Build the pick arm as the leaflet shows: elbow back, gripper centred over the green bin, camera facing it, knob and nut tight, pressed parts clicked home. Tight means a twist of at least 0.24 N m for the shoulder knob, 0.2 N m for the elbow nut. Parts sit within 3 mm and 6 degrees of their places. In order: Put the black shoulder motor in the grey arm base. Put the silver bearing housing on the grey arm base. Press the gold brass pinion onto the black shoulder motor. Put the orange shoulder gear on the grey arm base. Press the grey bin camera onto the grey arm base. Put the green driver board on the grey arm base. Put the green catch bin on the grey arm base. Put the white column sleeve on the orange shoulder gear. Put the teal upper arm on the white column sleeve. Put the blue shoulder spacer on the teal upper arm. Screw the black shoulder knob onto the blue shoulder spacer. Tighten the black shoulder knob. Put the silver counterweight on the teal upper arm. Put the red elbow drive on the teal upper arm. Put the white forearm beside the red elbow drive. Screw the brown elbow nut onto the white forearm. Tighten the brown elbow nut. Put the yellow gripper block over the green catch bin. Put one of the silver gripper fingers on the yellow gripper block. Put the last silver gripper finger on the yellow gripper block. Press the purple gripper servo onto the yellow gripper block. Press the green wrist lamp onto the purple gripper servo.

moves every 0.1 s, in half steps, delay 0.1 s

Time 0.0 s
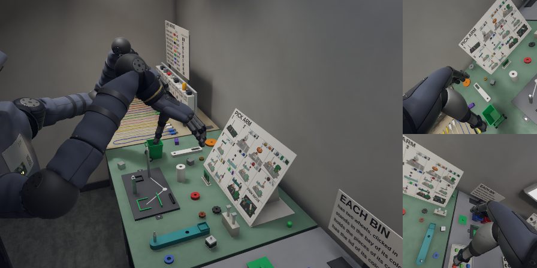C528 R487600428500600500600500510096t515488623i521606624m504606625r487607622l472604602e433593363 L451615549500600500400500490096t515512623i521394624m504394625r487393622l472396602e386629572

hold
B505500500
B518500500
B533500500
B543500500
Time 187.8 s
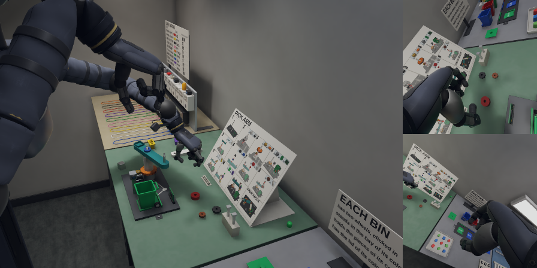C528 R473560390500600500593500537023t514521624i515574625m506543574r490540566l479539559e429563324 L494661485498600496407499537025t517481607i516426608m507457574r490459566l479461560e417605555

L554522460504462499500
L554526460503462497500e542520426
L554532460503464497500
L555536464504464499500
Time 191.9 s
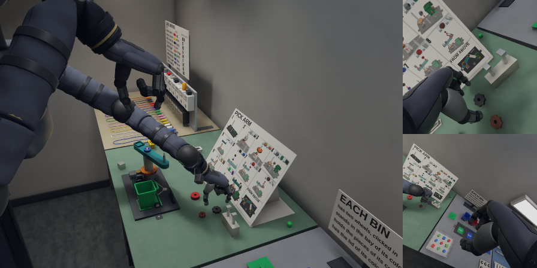C528 R473560390500600500593500537023t514521624i515574625m506543574r490540566l479539559e429563324 L518686468500600500402500481038t515491625i515418626m507457574r490459566l479461560e431615511

Lt500498500
hold
Lt500498500
Lt500497500
Lt500499500i500503500
Lt500492499i500510499m500500498r500500499l500500498
Lt500499500i500502500m499500500r500500501l501500500
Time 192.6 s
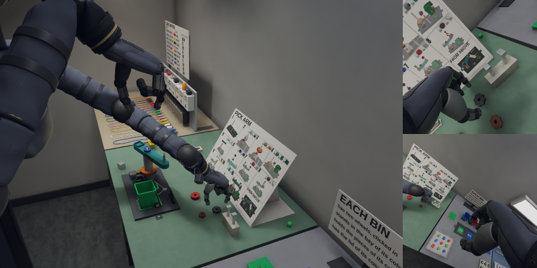C528 R473560390500600500593500537023t514521624i515574625m506543574r490540566l479539559e429563324 L518686468500600500402500481031t515486625i515423626m507457574r490459565l479461559e431615511

L500510500i500497500m500500501
L499528502500500498500l500500501
L499542502t500501500e498504484
L500546502e505498476
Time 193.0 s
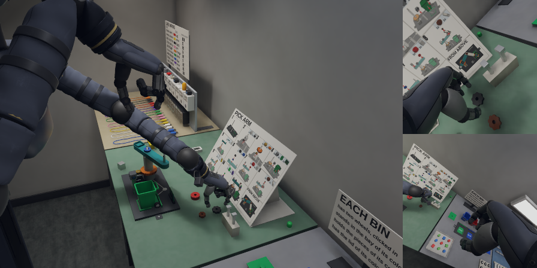C528 R473560390500600500593500537023t514521624i515574625m506543574r490540566l479539559e429563324 L518691469500600500402500481032t515486625i515421625m506457575r490459566l479461560e431616509

L502532501e505496476
L500516502e501498487
Le501500498
hold
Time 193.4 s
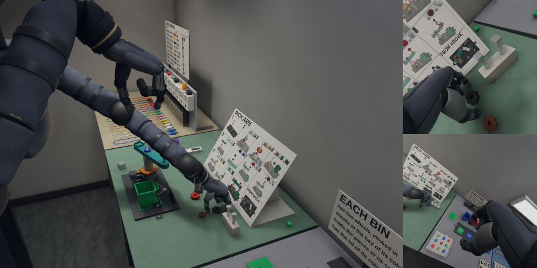C528 R473560390500600500593500537023t514521624i515574625m506543574r490540566l479539559e429563324 L518695469500600500402500481032t515486625i515421625m507457575r490459566l478461560e431615505

hold
Lt500494500i499505500
hold
Li500505500
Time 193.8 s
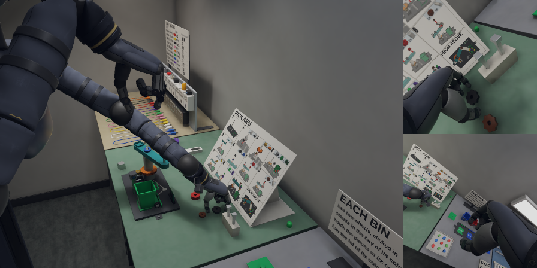C528 R473560390500600500593500537023t514521624i515574625m506543574r490540566l479539559e429563324 L518695469500600500402500481029t515484625i515424626m507457575r490459566l478461560e431615506

Lt500495500i500506500
Lt500495500i500506500
Lt500494500i500506500
Li500506500
